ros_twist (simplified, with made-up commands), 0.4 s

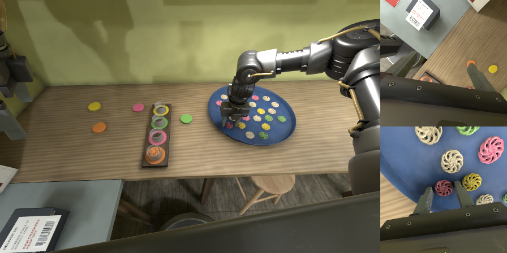R 525 -261 19, 0 0 -100, -17 -98 0, 48. L 383 305 327, -11 28 -95, 93 36 0, 110. Base. Head -9 52. Camera 125 -11 544, 61 -9 -78, -15 -99 0

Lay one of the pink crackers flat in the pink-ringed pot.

right_twist: {linear: {x: 0.000, y: 0.001, z: 0.007}, angular: {x: 0.00, y: 0.00, z: 0.00}}
right_gripper: {position: 0.037}
left_twist: {linear: {x: 0.000, y: 0.000, z: 0.000}, angular: {x: 0.00, y: 0.00, z: 0.00}}
left_gripper: {position: 0.110}
cmd_vel: {linear: {x: 0.000, y: 0.000}, angular: {z: 0.000}}
head: {pan: 0.00, tilt: 0.00}
